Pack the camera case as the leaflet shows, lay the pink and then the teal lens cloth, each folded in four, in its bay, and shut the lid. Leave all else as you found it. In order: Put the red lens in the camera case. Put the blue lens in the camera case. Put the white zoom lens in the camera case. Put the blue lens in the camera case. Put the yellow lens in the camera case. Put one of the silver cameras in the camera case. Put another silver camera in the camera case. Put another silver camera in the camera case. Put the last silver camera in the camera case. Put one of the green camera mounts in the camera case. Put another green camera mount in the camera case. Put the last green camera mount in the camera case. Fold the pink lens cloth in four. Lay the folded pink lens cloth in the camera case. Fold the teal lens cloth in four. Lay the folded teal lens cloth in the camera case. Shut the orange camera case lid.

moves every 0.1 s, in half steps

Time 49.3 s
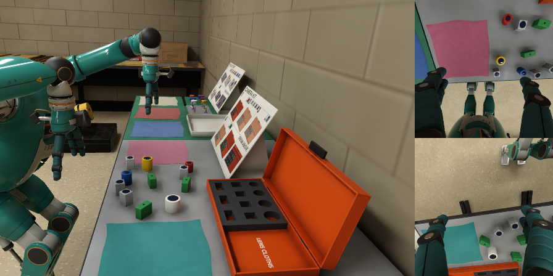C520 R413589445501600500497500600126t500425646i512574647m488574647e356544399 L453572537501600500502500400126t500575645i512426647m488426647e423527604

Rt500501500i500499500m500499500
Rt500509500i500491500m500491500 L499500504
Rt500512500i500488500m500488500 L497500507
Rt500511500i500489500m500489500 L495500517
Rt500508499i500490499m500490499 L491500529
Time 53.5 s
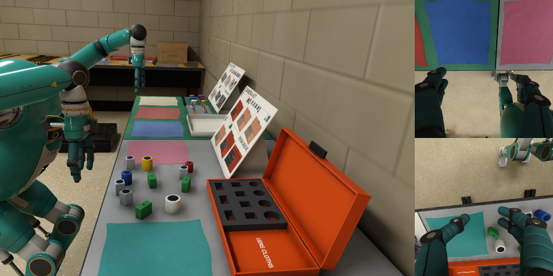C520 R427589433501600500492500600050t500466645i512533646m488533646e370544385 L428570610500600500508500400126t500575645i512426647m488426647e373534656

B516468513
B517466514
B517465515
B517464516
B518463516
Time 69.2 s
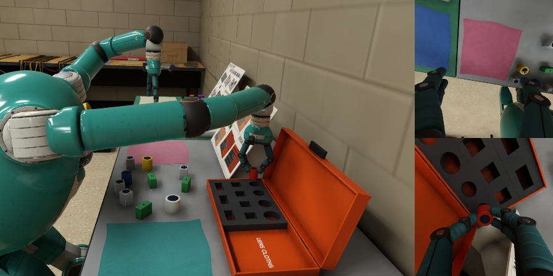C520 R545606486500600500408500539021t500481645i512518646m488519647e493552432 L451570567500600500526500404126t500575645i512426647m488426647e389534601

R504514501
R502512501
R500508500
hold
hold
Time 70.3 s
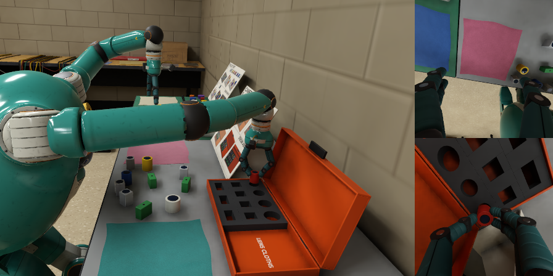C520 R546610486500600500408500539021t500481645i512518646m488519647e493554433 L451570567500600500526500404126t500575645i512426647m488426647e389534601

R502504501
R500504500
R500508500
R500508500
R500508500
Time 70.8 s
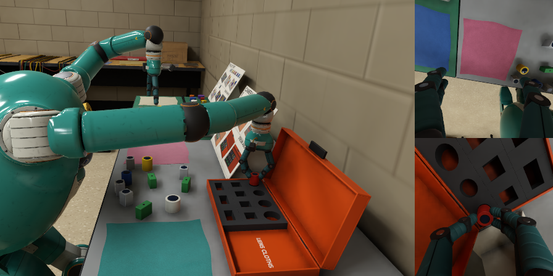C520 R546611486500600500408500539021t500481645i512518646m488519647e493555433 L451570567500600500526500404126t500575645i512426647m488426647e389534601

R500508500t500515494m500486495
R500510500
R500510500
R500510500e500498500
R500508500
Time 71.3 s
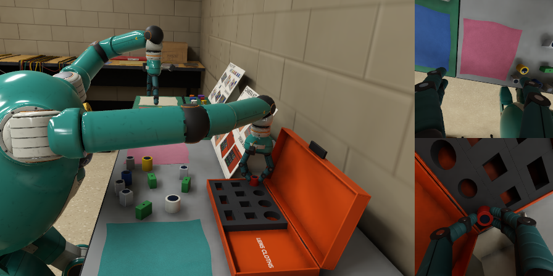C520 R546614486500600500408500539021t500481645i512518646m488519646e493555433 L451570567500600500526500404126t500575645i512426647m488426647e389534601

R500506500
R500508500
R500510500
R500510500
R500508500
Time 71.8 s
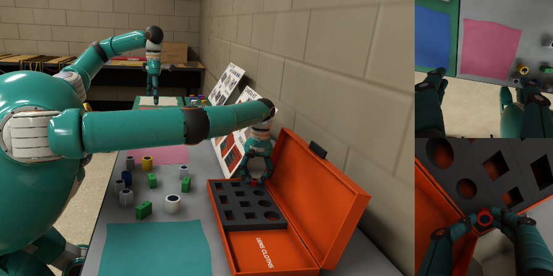C520 R546616486500600500408500539021t500481645i512518646m488519646e493556433 L451570567500600500526500404126t500575645i512426647m488426647e389534601

R500508500
hold
R500500500
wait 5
Rt500513495i500491497m500489496
Rt500506498i500496499m500495499
Rt500499500i500501500m500501500
Rt500498500i500502500m500502500
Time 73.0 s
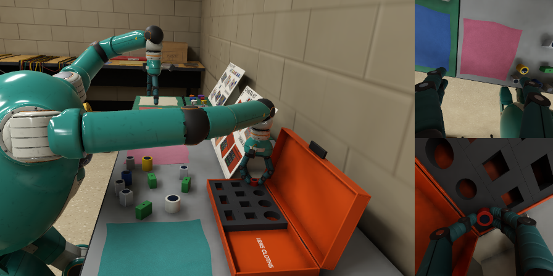C520 R546616486500600500408500539023t500479645i512519646m488520647e493557433 L451570567500600500526500404126t500575645i512426647m488426647e389534601

Rt500497500i500503500m500503500
Rt500496500i500504500m500504500
Rt500496500i500505500m500504500
hold
Rt500498500
hold
Ri500501500
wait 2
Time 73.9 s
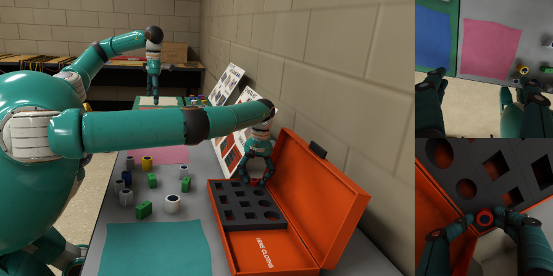C520 R546617486500600500408500539034t500474645i512525646m488525647e493557433 L451570567500600500526500404126t500575645i512426647m488426647e389534601

R499496502t500493500i500507500m500507500
R499490502t500491500i500509500m500509500
R500482500
R501476498
R500468500
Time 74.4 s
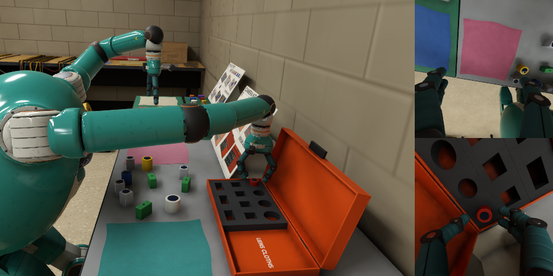C520 R546614486501600500408500539050t500466645i512533646m488533647e493555433 L451570567500600500526500404126t500575645i512426647m488426647e389534601

R498462499
R491460496
R481464494
R464474492
R447482487
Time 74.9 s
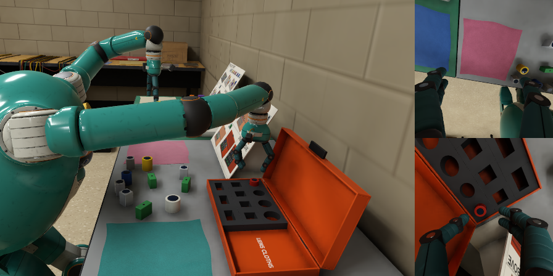C520 R543604485501600500408501539052t500465645i512534646m488534647e494550427 L451570567500600500526500404126t500575645i512426647m488426647e389534601

R434490482e508482432
R426494481
R425498483
R424500486
R425498494499506502500
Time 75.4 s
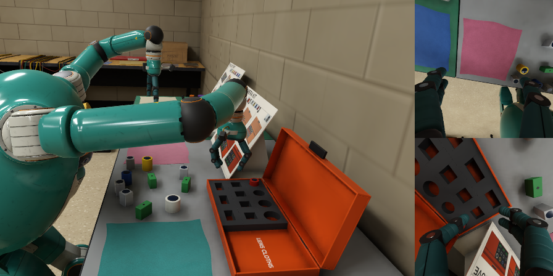C520 R521602481501600500408501539052t500465645i512534646m488534647e495547410 L451571567499600500526500404126t500575645i512426647m488426647e388533601

R425500500499514502500e499488480
R422500505499518502500e497488490
R423500508499518502500e499492497
R425498511501518503500e498492499
R425500511501518503500e499492504
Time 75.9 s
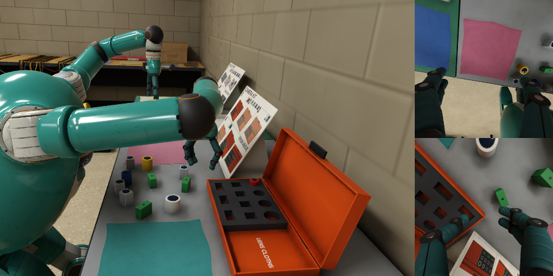C520 R500602482501600500415501553052t500465645i512534646m488534647e495544407 L451570567500600500526500404126t500575645i512426647m488426647e389534601

R425500511499518502500
R422500512499518502500
R422500512499518502500
R425500511500518500500
R425500511500518500500e497484525
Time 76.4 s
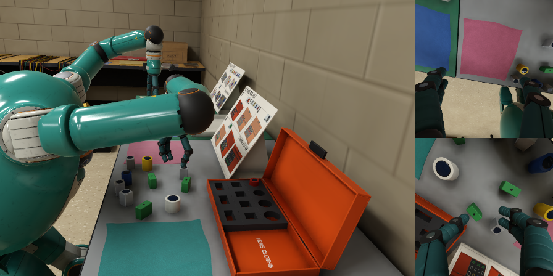C520 R479602485501600500425500567052t500465645i512534646m488534647e494542412 L451570567500600500526500404126t500575645i512426647m488426647e389534601

R425500509499520502500
R425500511499520502500
R423500510500518500500
R425500509500518500500
R429500510499518502500
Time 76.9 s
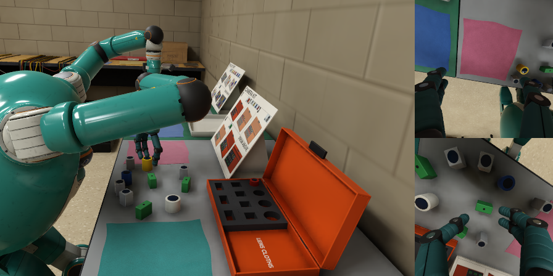C520 R457602488501600500439500579052t500465645i512534646m488534647e493538422 L451570567499600500526500404126t500575645i512426647m488426647e389534601

R435500511501516503500
R443502507502512501500e487486538
R455510504500508500500
R467516502499506502500
R476518501
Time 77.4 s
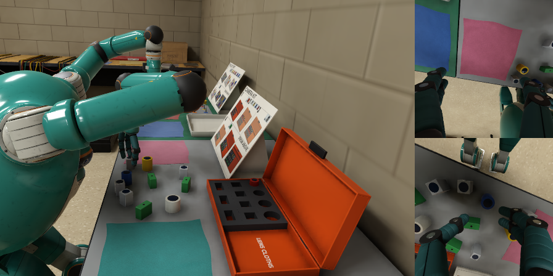C520 R443604490500600500448500585052t500465645i512534646m488534647e490536432 L451570567500600500526500404126t500575645i512426647m488426647e389534601

R485518500
R489516500
R494512500
R496506500
hold
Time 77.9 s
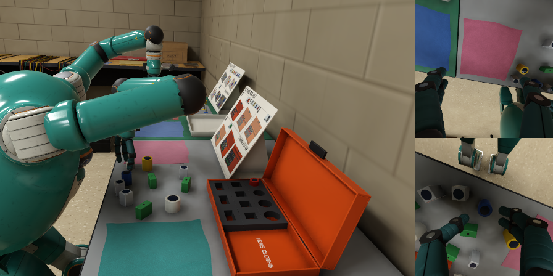C520 R440607490499600500448500585052t500465645i512534646m488534647e490539435 L451570567500600500526500404126t500575645i512426647m488426647e389534601

hold
hold
R500506500
R500514500501500498500
R498522499
R498526499
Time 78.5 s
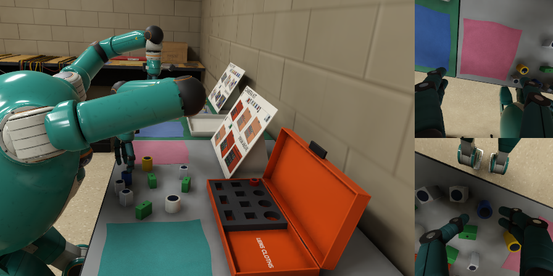C520 R440609490500600500448500585052t500465645i512534646m488534647e490540436 L451570567500600500526500404126t500575645i512426647m488426647e389534601

R500530500
R500530500
R500524500
R500516500
R500508500
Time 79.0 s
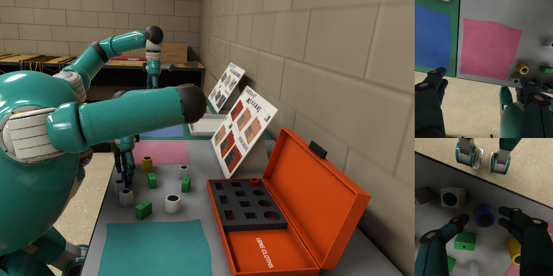C520 R440617490500600500448500585052t500465645i512534646m488534647e491545437 L451570567500600500526500404126t500575645i512426647m488426647e389534601

hold
hold
Rt500504500i500496500m500496500
Rt500505500i500495500m500495500
Rt500505500m500495500
Rt500505500i500495500m500495500
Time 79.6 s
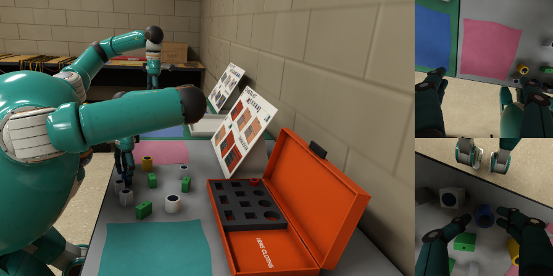C520 R440617490500600500448500585044t500469646i512530646m488530647e491545437 L451570567500600500526500404126t500575645i512426647m488426647e389534601

Rt500505500i500495500m500495500
Rt500505500m500495500
Rt500505500i500495500m500495500
Rt500505500i500496500m500495500
Rt500505500i500496500m500495500
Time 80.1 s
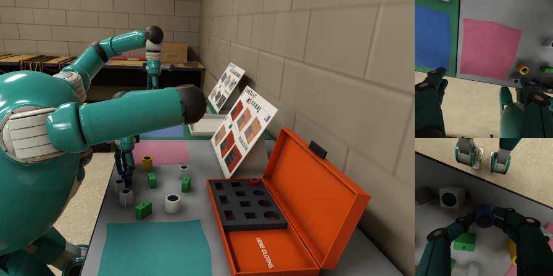C520 R440617490500600500448500585030t500476646i512523646m488523647e491545437 L451570567500600500526500404126t500575645i512426647m488426647e389534601

Rt500505500i500496500m500498500
Rt500499500i500496501m500500499
Ri500496500
Rt500505498i500498499m500496499
Rt500513496i500495498m500491498
Rt500515496i500494498m500490498
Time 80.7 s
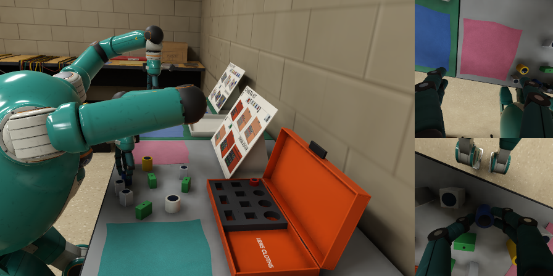C520 R440617490500600500448500585027t500477646i512520647m488523646e491545437 L451570567500600500526500404126t500575645i512426647m488426647e389534601

Ri500493498
Ri500492497m500489497
Rm500488497
Rt500512496
hold
Rt500513495i500491497
Rm500488496
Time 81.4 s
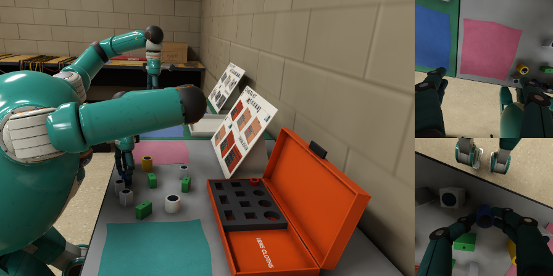C520 R440617490500600501448500585025t500479646i512520646m488523647e491545437 L451570567500600500526500404126t500575645i512426647m488426647e389534601

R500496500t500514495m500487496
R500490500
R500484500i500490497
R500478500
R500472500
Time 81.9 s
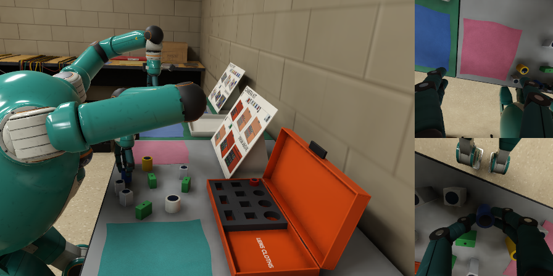C520 R440614490500600501448500585025t500479645i512520646m488523647e490543436 L451570567500600500526500404126t500575645i512426647m488426647e389534601

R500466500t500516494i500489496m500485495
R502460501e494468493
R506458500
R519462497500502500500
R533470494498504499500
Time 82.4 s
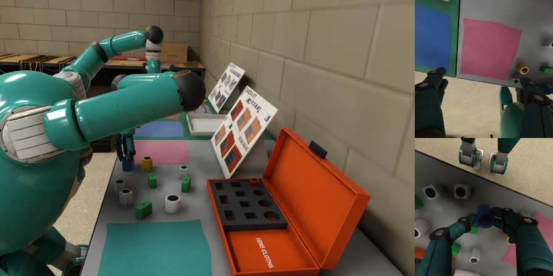C520 R442604490500600501448500586025t500479645i512520646m488523646e490536433 L451570567500600500526500404126t500575645i512426647m488426647e389534601

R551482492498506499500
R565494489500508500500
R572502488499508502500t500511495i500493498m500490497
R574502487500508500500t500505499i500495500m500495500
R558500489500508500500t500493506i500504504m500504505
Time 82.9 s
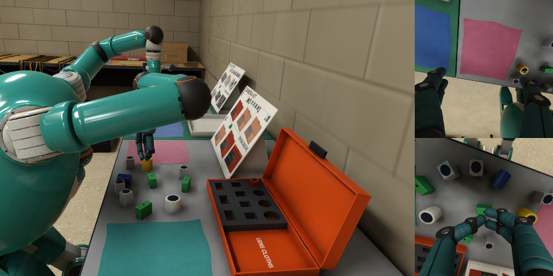C520 R459601487500600500454500589000t500496639i512508642m488508642e493538420 L451570567500600500526500404126t500575645i512426647m488426647e389534601

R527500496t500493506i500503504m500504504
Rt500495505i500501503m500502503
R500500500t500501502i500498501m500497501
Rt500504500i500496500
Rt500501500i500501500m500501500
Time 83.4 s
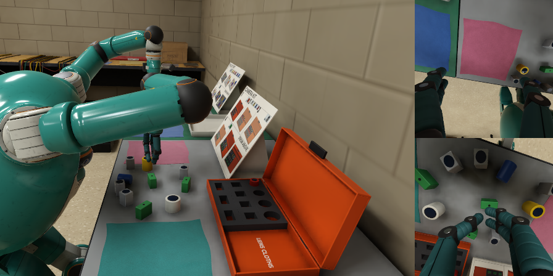C520 R463601486500600500456500590001t500491646i512510646m488509647e493538418 L451570567500600500526500404126t500575645i512426647m488426647e389534601

R501500498t500487500i500511500m500511500
R502500494500502500500t500478500i500520500m500520500
R508502486500504500500t500476500i500526500m500522500
R513502479500506500500t500478500i500521500m500522500
R518502471500508500500
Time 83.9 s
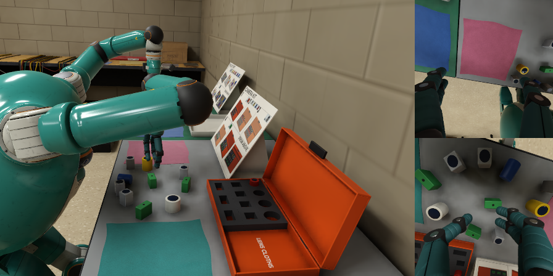C520 R465602483500600500459500591047t500468646i512533647m488531647e493539414 L451570567500600500526500404126t500575645i512426647m488426647e389534601

R522502461500512500500
R524502456500512500500i500503500
R526502457500512500500m500501500
R525504458500512500500
R523502458498512499500
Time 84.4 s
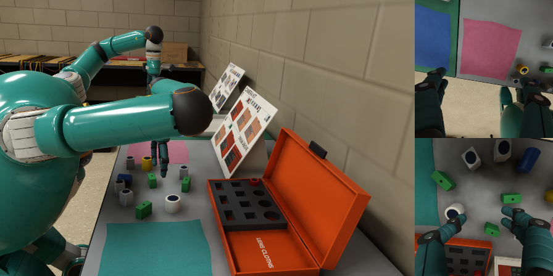C520 R471602472500600501469499595062t500460646i512539647m488539647e493540400 L451570567500600500526500404126t500575645i512426647m488426647e389534601

R524502456498512499500
R524504456500514500500e487494447
R526502457500514500500
R525500458500512500500
R523506460500512500500
